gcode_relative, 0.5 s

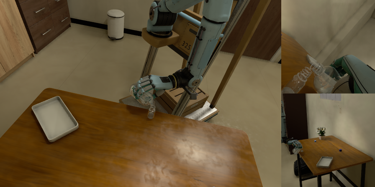R 561 258 61, 67 -22 -71, 71 -12 70, 48, tips 17 14 124, 21 76 125, 3 78 125, -12 80 122, -28 76 109. Camera 880 635 576, -45 -55 -71, -83 55 10

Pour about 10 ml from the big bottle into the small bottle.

G91 G1 X0.0 Y0.0 Z0.0 A0.0 B0.0 C0.0 S33.6
